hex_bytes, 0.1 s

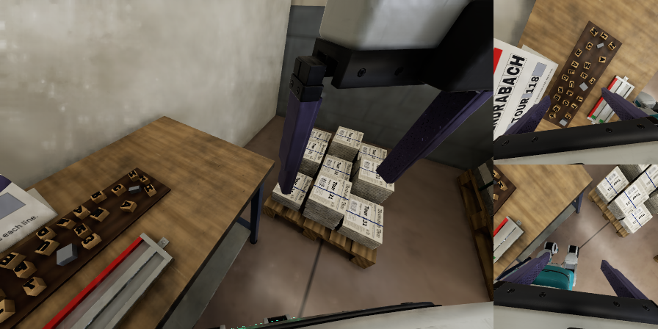R 117 159 135, 0 100 0, 99 0 12, 128. L -485 217 159, 0 100 0, 99 0 12, 128. Base. Camera 465, 0 72 70, 100 0 0

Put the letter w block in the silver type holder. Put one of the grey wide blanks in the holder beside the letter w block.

8008008008008008000008008008008008008000007FD80083E
